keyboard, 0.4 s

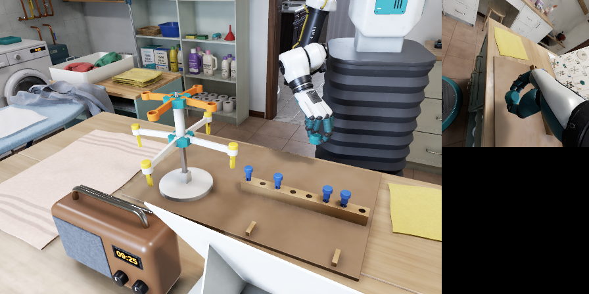R 262 454 854, 0 100 0, 52 0 -85, 30, tips 15 24 124, 24 68 126, 6 69 125, -10 42 56, -22 42 51. Base. Camera 553, -2 49 87, 100 4 0

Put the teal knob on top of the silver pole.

> a42 r32 s12 x15
